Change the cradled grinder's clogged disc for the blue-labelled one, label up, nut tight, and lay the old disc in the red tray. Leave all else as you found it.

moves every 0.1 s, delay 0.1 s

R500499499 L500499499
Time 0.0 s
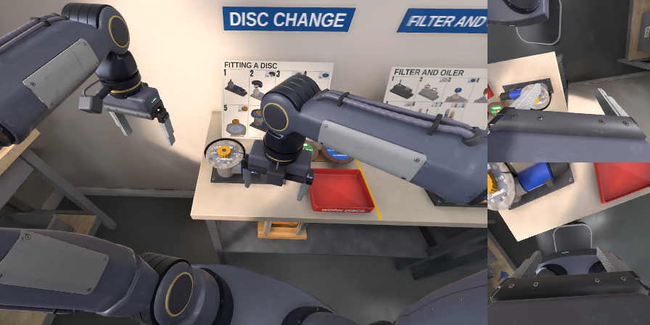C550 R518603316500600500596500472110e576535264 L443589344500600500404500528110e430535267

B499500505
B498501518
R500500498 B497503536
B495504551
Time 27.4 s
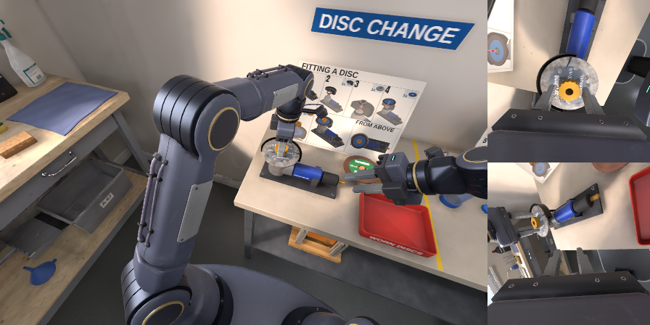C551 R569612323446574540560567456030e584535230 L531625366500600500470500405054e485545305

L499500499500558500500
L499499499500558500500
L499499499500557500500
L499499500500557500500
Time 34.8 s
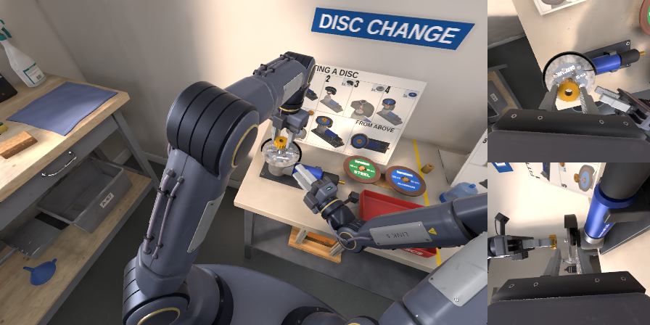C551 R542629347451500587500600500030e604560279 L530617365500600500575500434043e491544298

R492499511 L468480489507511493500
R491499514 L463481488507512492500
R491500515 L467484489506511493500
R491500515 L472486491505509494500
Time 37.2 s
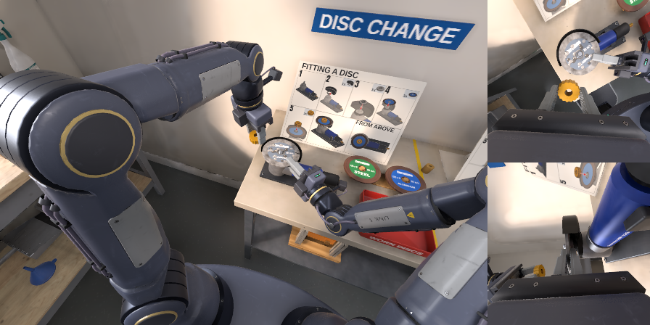C551 R536629357451500587500600500006e601562285 L510605358518598512556500417043e461532284

R499497499
R500494499
R500490499
R500485499
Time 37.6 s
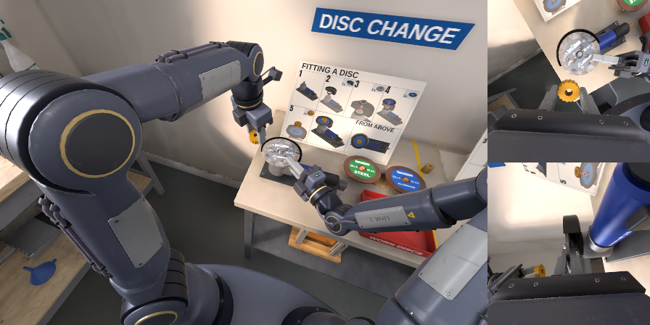C551 R536628357451500587500600500006e601561285 L510605358518598512556500417043e461532284

R499485499
R499488499
R500492499
hold
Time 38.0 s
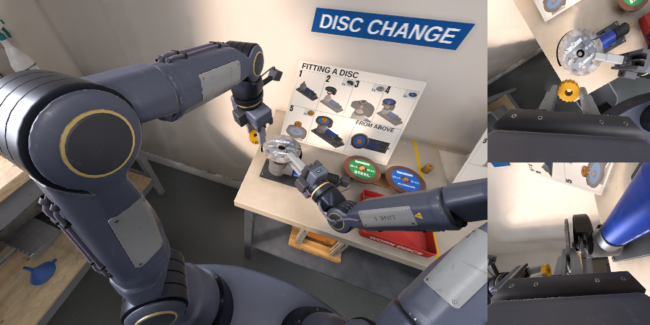C551 R536623357451500587500600500006e599557281 L510605358518598512556500417043e461532284

hold
hold
R501497498500499500500
R504495495499497500500
R509492491498494498500e509491476
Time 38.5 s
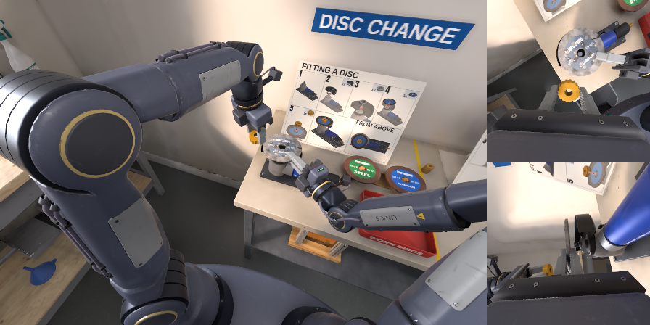C551 R537622357450500587500600500006e599556279 L510605358518598512556500417043e461532284

R514490487496491497500e509487466
R523488482494490496500
R530489478493491495500
R538492476491495493500
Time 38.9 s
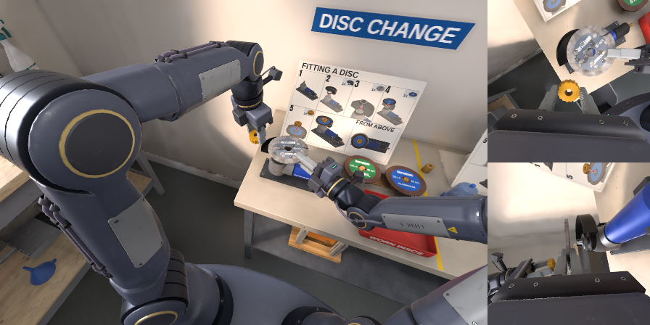C551 R542618352441508580504600494006e602550266 L510604358518598512556500417043e461532284

R543496475490499492500
R547498474490501492500
R547499474490501492500
R547499474490501492500
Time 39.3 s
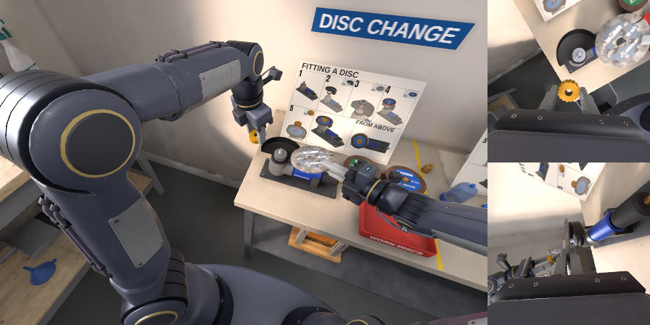C551 R560617342440525575516597480006e597542247 L510604358518598512556500417043e461532284

R548499473490501492500
R547499474490501493500
R547499474490501493500
R547499473490500492500
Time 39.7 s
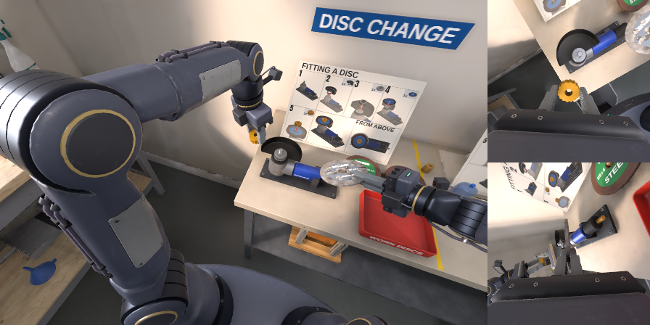C551 R578617332444541572526591467006e591538236 L510604359518598512556500417043e461532284

R547500473490500492500
R546506475491501493500
R543513477492501494500
R535519482495500496500
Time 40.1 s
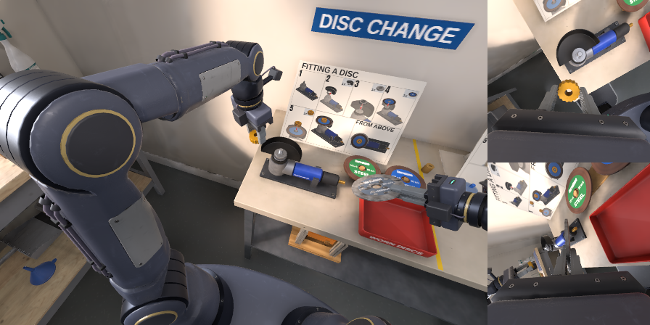C551 R600618320451559564536580453006e589537233 L510604359518598512556500417043e461532285

R526521487
R515517492
R508510496
R502504498
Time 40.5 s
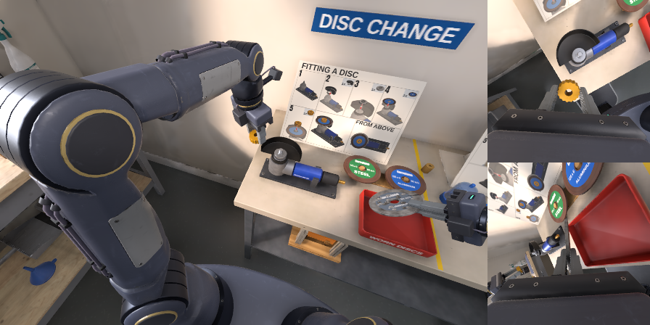C551 R612626314453564561539577449006e594539237 L510604359518598512556500417043e461532284

R500501499
hold
hold
R499502500
R499507501
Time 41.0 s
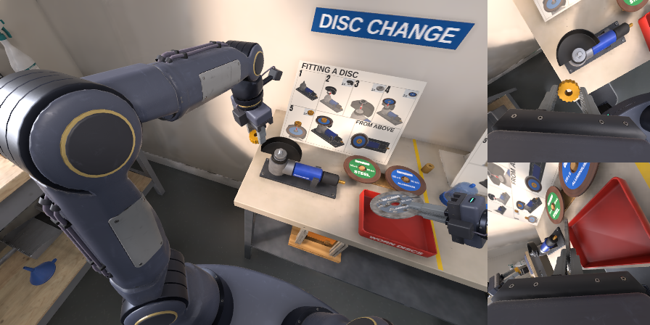C551 R613627314453564561539577449006e595540238 L510604359518598512556500417043e461532284

R499513501
R499517501
R500516500500501500500
R500512500
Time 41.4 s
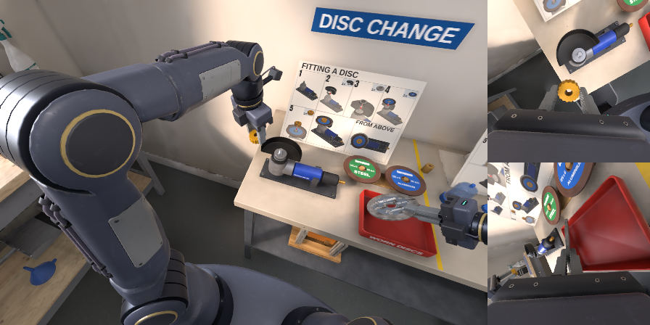C551 R613633315453564561539577449006e598542240 L510604359518598512556500417043e461532284

R499508499
R499507499500500500540
R499504499500500500540
R499500500500500500540
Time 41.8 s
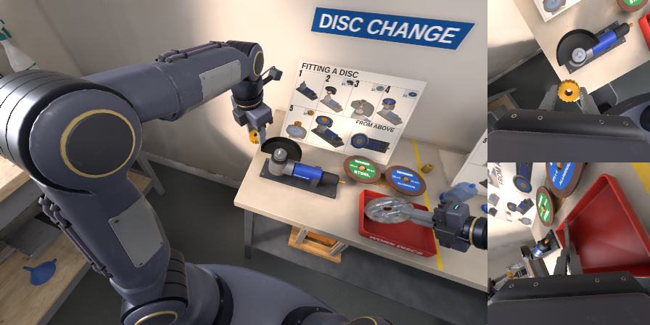C551 R613637315454564561539577449006e600543242 L510604359518598512556500417043e461532284

R499498500500500500540
R499498499500500500540
R499499499501500500540
R499499499501500500540
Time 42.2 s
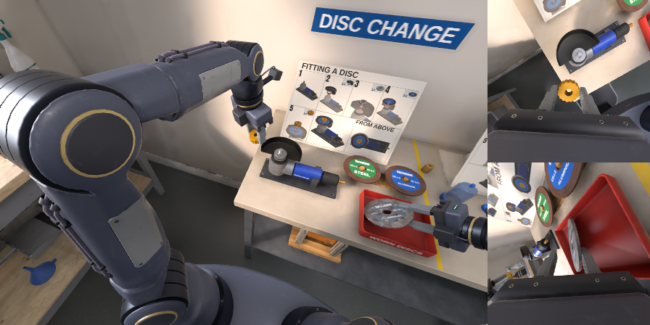C551 R613638315454564561538577448046e601543242 L510604359518598512556500417043e461532284

R498499499500500500540
R498499499500500500540
R499499499500500500537
hold
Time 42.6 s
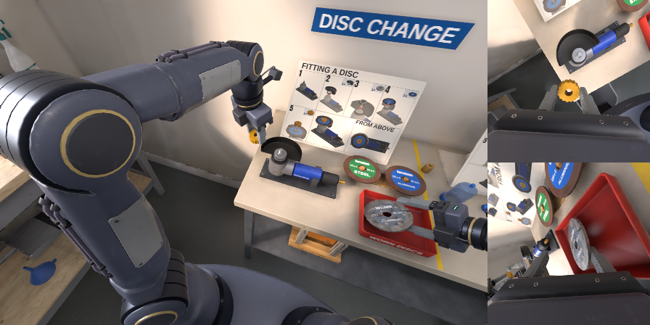C551 R613638315454564562538577449087e601543242 L510604359518598512556500417043e461532284

hold
hold
R500502497
R502504495
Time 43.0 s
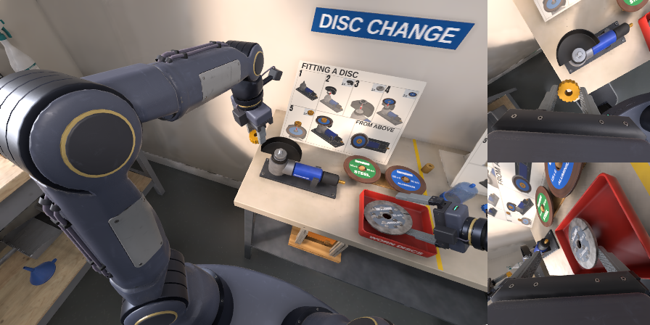C551 R613638315454564562538577449110e601543242 L510604359518598512556500417043e461532284

R504505492
R505502490
R506496489
R506488490500500499460
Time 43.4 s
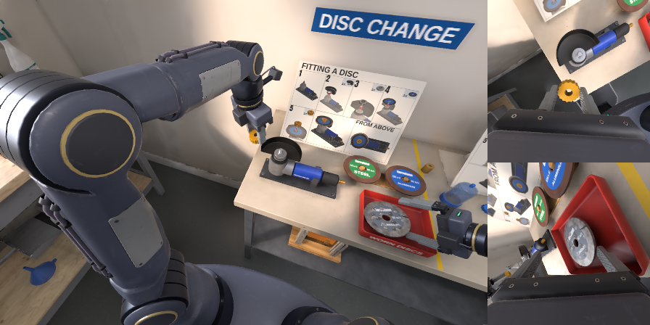C551 R615640312454564562538577449110e602544242 L510604359518598512556500417043e461532284

R505480491500500499460
R506475494500500500460
R513472502499502500500
R521474512498504500460
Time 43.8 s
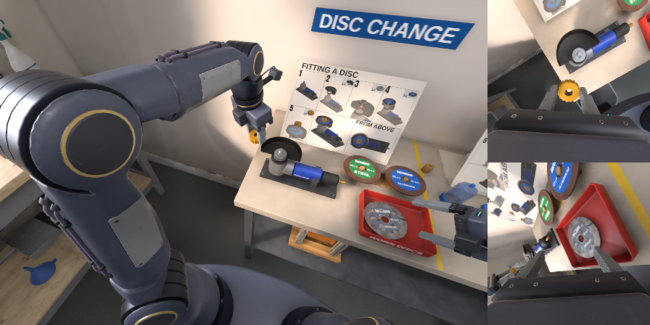C551 R619631309454564562538577448090e598542239 L510604359518598512556500417043e461532285

R529487525498506499460
R534503534498508498466
R538511538497510498500
R537513537497510498500
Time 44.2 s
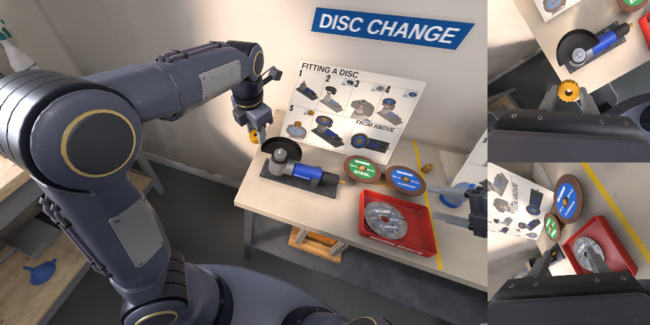C551 R632628320461567563534574442063e601544243 L510605359518598512556500417043e461532285

R533515533498510498500
R526518528498508498500
R516522520499505498500
R506525513
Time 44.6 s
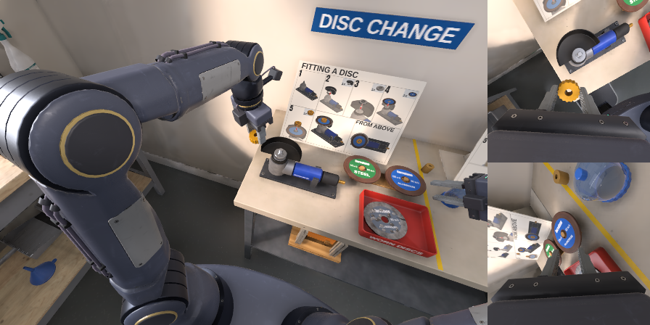C551 R645635333471571564529571435036e609551253 L510604359518598512556500417043e461532284

R501521506
R499514502
R499506500
hold
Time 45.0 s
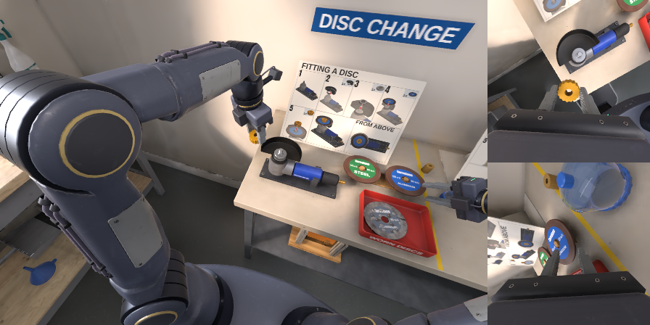C551 R646643336472571565529571435036e613556257 L510604358518598512556500417043e461532284

hold
hold
R497502502
R496506505
R495509509
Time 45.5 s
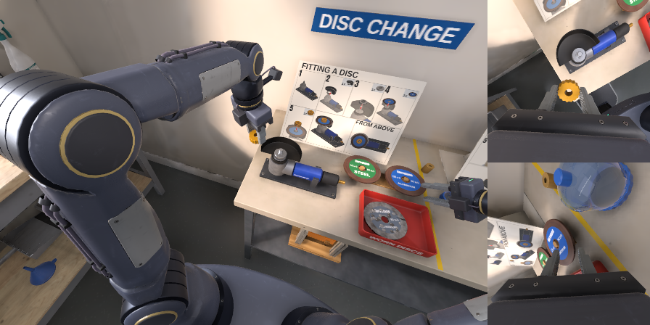C551 R645644337472571565529571435036e613556257 L510604358518598512556500417043e461532284

R495508510
R494504508502500501500
R495499507506501502500
R496492506510501504500
